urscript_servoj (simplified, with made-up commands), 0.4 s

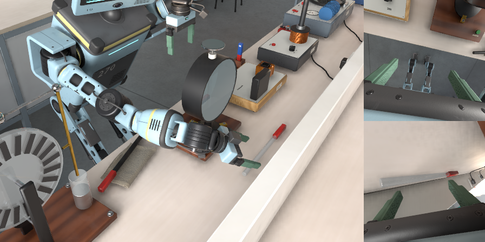R joints 110 10 -49 25 97 -55 133, 819 -119 45, 52 69 -51, -73 66 14, 100. L joints 155 17 -87 90 123 -102 78, 431 36 240, 0 0 -100, 0 -100 0, 110. Torso joints 353. Camera 1143 -936 820, -47 64 -61, 81 59 1
right: servoj([1.9197, 0.1762, -0.8579, 0.4388, 1.6886, -0.9608, 2.3151])
right: rq_move(24)
left: servoj([2.7086, 0.2976, -1.5200, 1.5760, 2.1553, -1.7763, 1.3559])
left: rq_move(0)
set_torso([0.353])

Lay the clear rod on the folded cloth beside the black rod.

right: servoj([1.9127, 0.1684, -0.8498, 0.4154, 1.6916, -0.9556, 2.2866])
